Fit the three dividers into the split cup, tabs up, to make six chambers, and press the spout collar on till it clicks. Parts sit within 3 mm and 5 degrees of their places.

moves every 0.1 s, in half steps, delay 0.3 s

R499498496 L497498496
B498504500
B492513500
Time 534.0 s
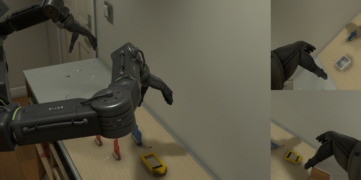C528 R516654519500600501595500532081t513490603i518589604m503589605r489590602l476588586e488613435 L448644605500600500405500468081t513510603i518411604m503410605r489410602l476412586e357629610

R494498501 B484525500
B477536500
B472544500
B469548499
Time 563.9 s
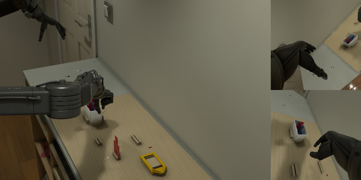C528 R470691563501600504547496588010t513523605i513555605m506537562r492533555l482533549e452626466 L411644635500600500405500469081t513510603i518411604m503410605r489410602l476412586e320629640

R551508395496564503500
R544510409496554503500
R534508429496538501500
R524508448496526501500
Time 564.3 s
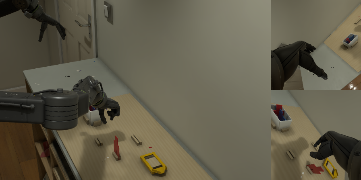C528 R478692545500600503578498563010t513523605i513555605m506537562r492533555l482533550e451626456 L411644635500600500405500469081t513510603i518411604m503410605r489410602l476412586e320629640

R514504468498516500500
hold
hold
hold
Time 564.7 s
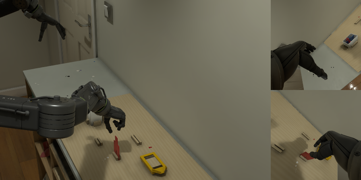C528 R483693534500600501589499546010t513523605i513555605m506537562r492533555l482533550e450627451 L411644635500600500405500469081t513510603i518411604m503410605r489410602l476412586e320629640

hold
R499510494
R499522494t500502500i500499500
R499530494t500503499
R499532496t500507498i500496499m500500498r500501498l500500498e500512508
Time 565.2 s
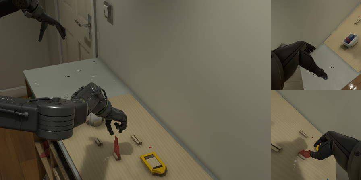C528 R484694533500600501590500543010t513523605i513555605m506537562r492533555l482533550e450628450 L411644635500600500405500469081t513510603i518411604m503410605r489410602l476412586e320629640

R497522496500498498500t500504500i500497500m499500500r500501500l499500500
R497514496l500500501
Rt500501501i500498501r500500501l500500501
R498502498500500500500t500503501i500497501m500500501
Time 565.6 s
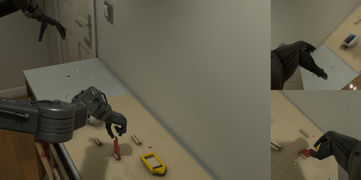C528 R484698533500600501590500543003t513529603i513553604m506537561r492534554l482533549e450629451 L411644635500600500405500469081t513510603i518411604m503410605r489410602l476412586e320628640

Rt500504500i500496500
R500498498t500505500i501494500
Rt500506500i501494500
Ri501495500
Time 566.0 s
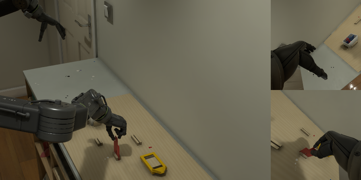C528 R484699533500600501590500544001t513530605i513551606m505536562r492534555l482533550e450630451 L411644635500600500405500469081t513510603i518411604m503410605r489410602l476412586e320628640

Rt500502499i500497499
Rt501506497i501493497m500500498r500500499l500500499
Rt501507497i501492497m500500497r500500497l501500498
R497498496t500509497i501492497
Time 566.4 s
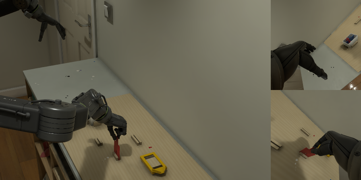C528 R484699533500600501590500544000t513534605i514546606m505536563r492534555l482533550e450630451 L411644635500600500405500469081t513510603i518411604m503410605r489410602l476412586e320628640

R497486496m500500497l501500498
R496470499m500500497r500500498l500500498
R493456506500492498500t501508497r500500498l500500498
R486446519502482498500m500500497r500500498l500500498
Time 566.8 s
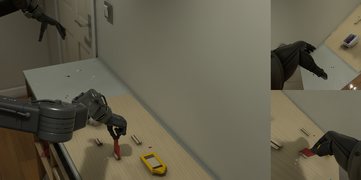C528 R484699533500600501590500544000t513534604i514545605m505536560r492534553l483533548e450629451 L411644635500600500405500469081t513510603i518411604m503410605r489410602l476412586e320628640

R473440545501464496500
R459440568503448493500m500500498r500501498l500501498
R450446584505436493500e505468536 Le503498504
R448454591504430491500m500501498
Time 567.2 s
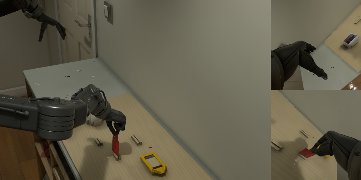C528 R483693534501600501587499549000t512535604i514545605m505537556r492534551l482533546e450626451 L411644635500600500405500469081t513510603i518411604m503410605r489410602l476412586e320628640

R448460593504428491500
R448464593504426491500r499501499l500501499
R450470592506424491500
R450474594506424491500
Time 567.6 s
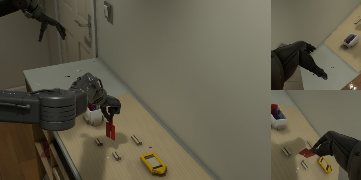C528 R476685548505600503566495575000t512535604i514545605m505537554r492535549l482534544e451621457 L411644635500600500405500469081t513510603i518411604m503410605r489410602l476412586e320628640

R452476594506426491500e500492576
R453478596506426491500
R449482599506426491500
R445486599507428492500
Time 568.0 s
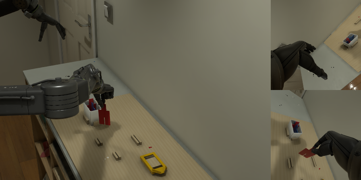C528 R468680563507599507530491595000t512535604i514545605m505538554r491536548l482535543e452619467 L411644635500600500405500469081t513510603i518411604m503410605r489410602l476412586e320628640

R446488593507434492500
R452492584505444493500
R461498566505458495500
R471504547504472497500
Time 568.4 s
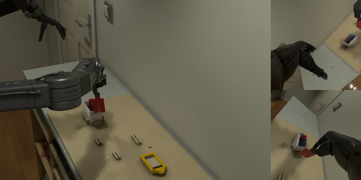C528 R460678580508599512490489599000t512535604i514545605m505538554r491536548l482535543e450624481 L411644635500600500405500469081t513510603i518411604m503410605r489410602l476412586e320628640

R483504526504484497500
R490502510
hold
hold
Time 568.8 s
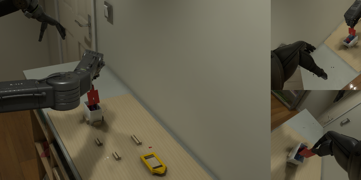C528 R455677591507599515467488594000t512535604i514545605m505538554r491536548l482535543e448630490 L411644636500600500405500469081t513510603i518411604m503410605r489410602l476412586e320628640

hold
hold
R500504498500498498500
R499512496497498496500
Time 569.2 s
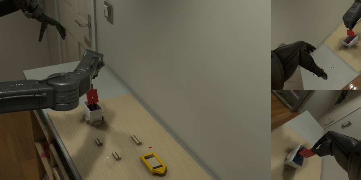C528 R454678592508598516465487593000t512535604i514545605m505538554r491536548l482535543e448630490 L411644635500600500405500469081t513510603i518411604m503410605r489410602l476412586e320628640

R499516496497498495500
R499518496e497498507
Re498502509
Le504502499
hold
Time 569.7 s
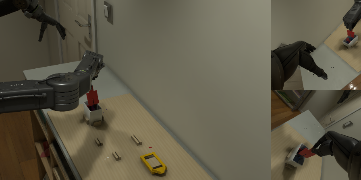C528 R454680591510598515464489593000t512535604i514545605m505538554r491536548l482535543e448630491 L411644635500600500405500469081t513510603i518411604m503410605r489410602l476412586e320628640

hold
hold
hold
hold
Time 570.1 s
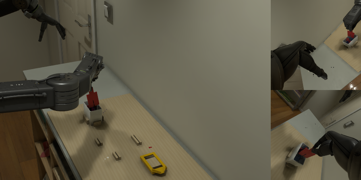C528 R454681591510598515464490593000t512535604i514545605m505538554r491536548l482535543e447631491 L411644635500600500405500469081t513510603i518411604m503410605r489410602l476412586e320628640

R495500497500498500500
hold
R493502495
R493502495
R494502493
R495502495
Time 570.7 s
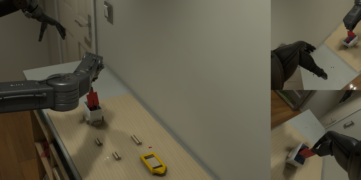C528 R454681591510598515463490592000t512535604i514545605m505538554r491536548l482535543e447631491 L411644635500600500405500469081t513510603i518411604m503410605r489410602l476412586e320628640

R495504495t502507498
R497506496
R500508498498500502500
R504510499497500505500
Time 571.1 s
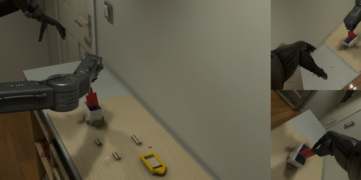C528 R454682591510598515463490592000t512535604i514545605m505538554r491536548l482535543e448631491 L411644635500600500405500469081t513510603i518411604m503410605r489410602l476412586e320628640

R507510503495500507500
R511510504496500509500
R511508504494500511500
R511508504494500511500
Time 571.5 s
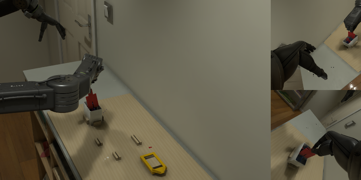C528 R454683591508599514463490592000t513534604i514545605m505538554r491536548l482535543e447633492 L411644635500600500405500469081t513510603i518411604m503410605r489410602l476412586e320628640

R509508502494500511500
R507510503496502511500
R504512499
R502512498
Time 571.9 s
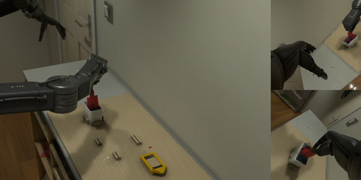C528 R456685592502599511464491593000t513534604i514545605m505538554r491536548l482535543e445635496 L411644635500600500405500469081t513510603i518411604m503410605r489410602l476412586e320628640

R500512498
R497512496500500500500
R497512496
R497512496e498500509
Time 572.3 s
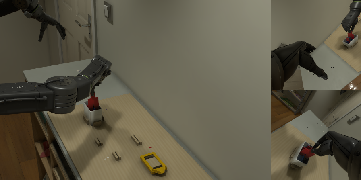C528 R456687593498600509465491593000t513534604i514545605m505538554r491536548l482535543e444637497 L411644635500600500405500469081t513510603i518411604m503410605r489410602l476412586e320628640

R497512496
R497512496
R497512496
R499512496
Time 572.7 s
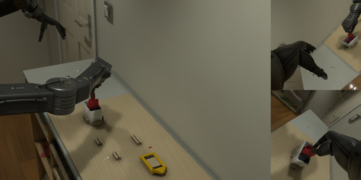C528 R456689593498600509465491593000t513534604i514545605m505538554r491536548l482535543e444637498 L411644635500600500405500469081t513510603i518411604m503410605r489410602l476412586e320628640

R499512496
R499512496
R499512496
R497512496
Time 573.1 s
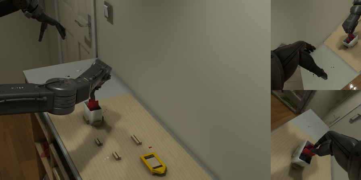C528 R456692592498600509465491593000t513534604i514545605m505538554r491536548l482535543e444639498 L411644635500600500405500469081t513510603i518411604m503410605r489410602l476412586e320628640

R497512496
R498512498
R500512498
R500512498
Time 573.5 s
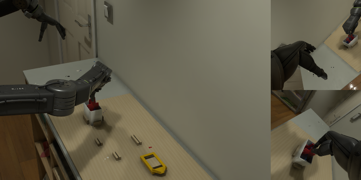C528 R456694592498600509465491593000t513534604i514545605m505538554r491536548l482535543e443640498 L411644635500600500405500469081t513510603i518411604m503410605r489410602l476412586e320628640

R500512498
R500512498
R497510496
R497508496
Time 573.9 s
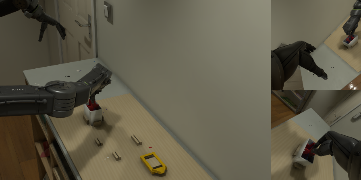C528 R456696593498600509465491593000t513534604i514545605m505538554r491536548l482535543e443641499 L411644635500600500405500469081t513510603i518411604m503410605r489410602l476412586e320628640

R497506496
hold
R500502498
hold
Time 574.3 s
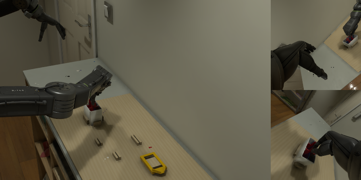C528 R456698593498600509465491593000t513534605i514545605m505538554r491536548l482535543e442642499 L411644635500600500405500469081t513510603i518411604m503410605r489410602l476412586e320628640

hold
R497500496
hold
hold
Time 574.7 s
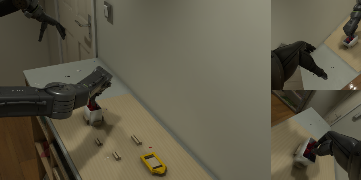C528 R457699593498600509465491593000t513534604i514545605m505538554r491536548l482535543e442643499 L411644635500600500405500469081t513510603i518411604m503410605r489410602l476412586e320628640

R497498496t501505498i501495498
Rt500501500i500499500
R497496496t500499500i500501500
R497494496t500498500i500501500
R499482496i500502500
R503470493t500501500i500499500
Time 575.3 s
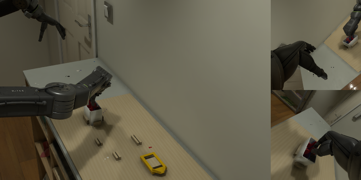C528 R456698593498600509465491593000t513534605i514546606m505538554r491536548l482535543e442643499 L411644635500600500405500469081t513510603i518411604m503410605r489410602l476412586e320628640

R514460481500508502500t500497500i499503500
R531458461498518502500t500491500i499509500m500499503r500500502l500499502
R552466436499532504500t500485500i499515500r500500503l500498503e533468432
R570478414499542504500t500482500i499518500m500498504r500500503l501498503e534470411
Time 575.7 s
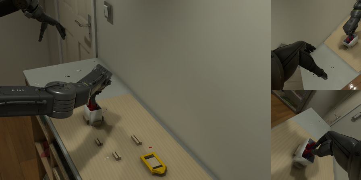C528 R457695592498600509466491593000t513533605i513547606m505538554r491536548l482535543e443641498 L411644635500600500405500469081t513510603i518411604m503410605r489410602l476412586e320628640

R582494397499552506500t500481500i500518500m500498504r500500503l501498503e532474399
R589508389499560506500t500481500i500518500m500500505e525478397
R593518386497564507500t500484500i500515500m500501504e519476406
R593526386498566509500r500500502l500500501e513478416
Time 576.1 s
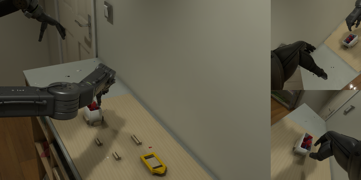C528 R467691580498600509486491599024t512514605i512566606m505535558r491535552l482533547e449636485 L411644635500600500405500469081t513510603i518411604m503410605r489410602l476412586e320628640

R593528386498568509500
R591532389500570508500
R591532391499572506500r500499501l500501501
R589532391497572507500e502482459
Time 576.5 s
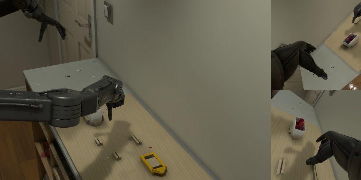C528 R482695563497600509522492597047t512498605i512581606m505536562r491535554l482532549e451632470 L411644635500600500405500469081t513510603i518411604m503410605r489410602l476412586e320629640

R590532393497570507500e499484467
R590532393497568507500r500499501
R586532394499564504500
R582532395499560504500
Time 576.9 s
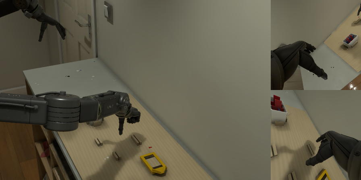C528 R497700545496600509558495581048t512498605i512581606m505536562r491534555l482533549e451629462 L411644635500600500405500469081t513510603i518411604m503410605r489410602l476412586e320629640

R575530402499552504500
R568528414499544504500
R551520434498532502500e498512498
R537514453498522500500
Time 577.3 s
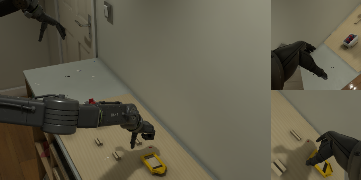C528 R510705529496599510582498558048t512498605i512581606m505536562r491534556l482533550e451631457 L411644635500600500405500469081t513510603i518411604m503410605r489410602l476412586e320628640

R520506471
hold
hold
R499500496
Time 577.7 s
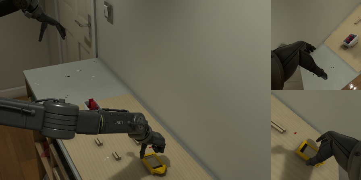C528 R517708520496599510589499545048t512498605i512581606m505536562r491534556l482533550e451632457 L411644635500600500405500469081t513510603i518411604m503410605r489410602l476412586e320628640

hold
hold
hold
hold
R496498499
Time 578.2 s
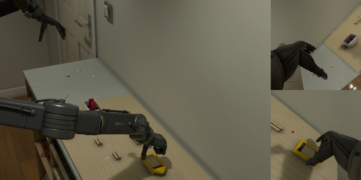C528 R518709520496599510590499544048t512498605i512581606m505536562r491534556l482533550e451632457 L411644635500600500405500469081t513510603i518411604m503410605r489410602l476412586e320628640

R496498501
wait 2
R498510498
R497522496t500501500i500499500
R497532496500502502500t500503500i500497500
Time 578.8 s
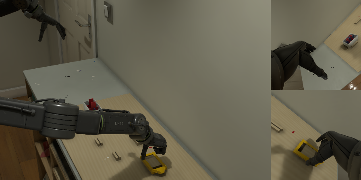C528 R518709520496599510590499544048t512498605i512581606m505536562r491534556l482533550e451632457 L411644635500600500405500469081t513510603i518411604m503410605r489410602l476412586e320628640

R497536496
R500536498t500504500i500497500r500500499
R500530498t500500499i500500499r501500500
R500520498t500503500i500497500r500500499
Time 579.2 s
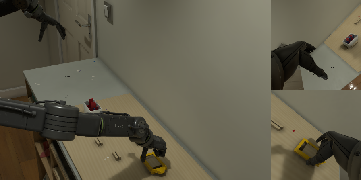C528 R518713520495599510590500544044t513500605i512578606m505536562r491534556l482533550e451635458 L411644635500600500405500469081t513510603i518411604m503410605r489410602l476412586e320628640

R498510498t501511500i501490500m500500498r500501498l500500499
Rt500499500i500501500m500500501r499500500l500500501
Rt500499500i500501500m500500501r500500501
Rt500505500i500494500m500500501r500500501l501500500
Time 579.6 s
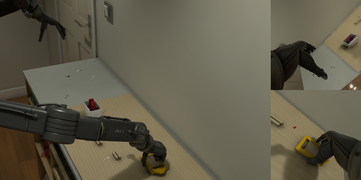C528 R518717520495599510590500544038t513504605i513574606m505536562r492534555l482533549e450638460 L411644635500600500405500469081t513510603i518411604m503410605r489410602l476412586e320628640

Rt501514500i501486500m500500497r500500498l501500498
Rt501519499i501481499
R498496498i501483499l501500498
R498486498t500518498i501482498m500500497r500500498l501500498
R496472503r500500498
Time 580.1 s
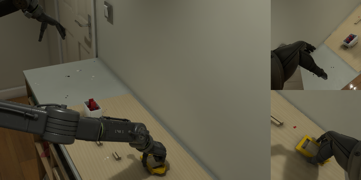C528 R518717520495599510590500544036t513506605i513573606m505536561r492534554l482533549e450638460 L411644635500600500405500469081t513510603i518411604m503410605r489410602l476412586e320628640

R487454515t501518498m500500497r500500498l500500498
R474440532m500500497r500500498l500500498e506452501
R454434555498500500500
R438432574m500500498r500500498l500500498
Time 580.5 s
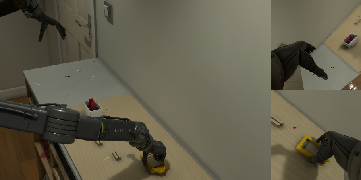C528 R518715520496599510590500544036t512506605i513572606m505537557r492534552l483533547e451636459 L411644635500600500405500469081t513510603i518411604m503410605r489410602l476412586e320628640

R424438587496500503500
R416444595496500503500m500501498r500501498l500501499
R410450599496500503500e500462549
R411454601496500503500e498464560
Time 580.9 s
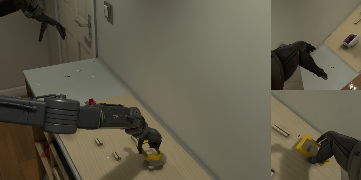C528 R511705530496599509590500544036t513506605i512572605m505537555r492533550l482533545e452628461 L411644635500600500405500469081t513510603i518411604m503410605r489410602l476412586e320628640

R411460601496500503500
R411464603496500503500r500501499l500501499
R410468605496500503500
R410472607496500503500e484486591
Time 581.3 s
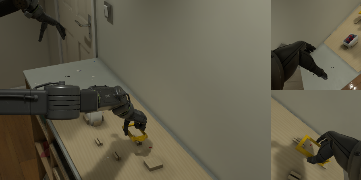C528 R498697546494600507590502543036t513506605i512572605m505538553r492534548l482534544e452622469 L411644635500600500405500469081t513510603i518411604m503410605r489410602l476412586e320629640

R408476607496500503500e480492598
R409480609496500503500e472494602
R408486607496500503500e467504605
R408490607e462516602
